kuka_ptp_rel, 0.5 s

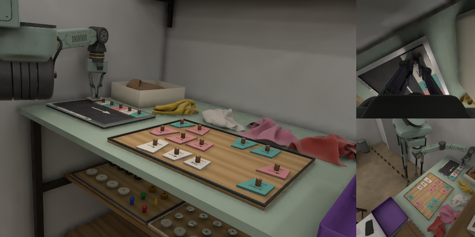R joints -95 95 85 57 88 97 128, 488 608 47, 0 0 -100, 100 -1 0, 11. Torso joints 543. Base. Camera 248 -711 319, 43 86 -26, 90 -42 9

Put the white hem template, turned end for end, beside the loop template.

PTP_REL {A1 -0.37, A2 -0.14, A3 0.03, A4 0.58, A5 0.04, A6 -0.12, A7 -0.21}
GRIP(7.0)
